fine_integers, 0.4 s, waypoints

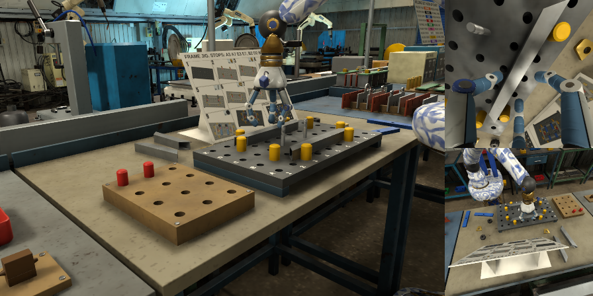R 507 352 82, 0 4 -100, 100 -4 -1, 62, tips 0 -39 147, 34 19 147, -33 20 147. Base. Camera -87 1107 298, 69 -66 -29, -70 -72 -2
50731,35178,8217,-22420,-21589,-348,6199,0,-3927,14670,3374,1931,14653,-3348,1971,14656,0,0,0

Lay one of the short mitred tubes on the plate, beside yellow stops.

50387,35138,14168,-24013,-20212,-33,6211,0,-3960,14673,3400,1934,14653,-3402,2001,14620,0,153,-1
